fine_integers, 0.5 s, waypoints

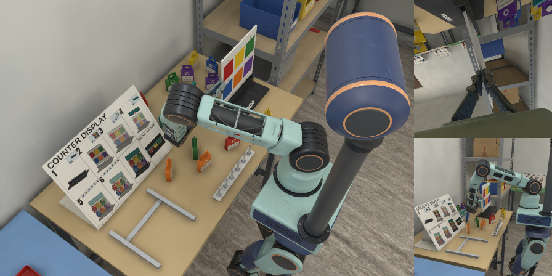R 454 -233 1009, -2 -100 4, 100 -2 0, 5. Base. Camera -75 672 2018, 34 -52 -79, -84 -55 0
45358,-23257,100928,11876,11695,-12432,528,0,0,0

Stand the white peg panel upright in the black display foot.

45358,-23257,100128,11806,11630,-12487,0,14,-57,0
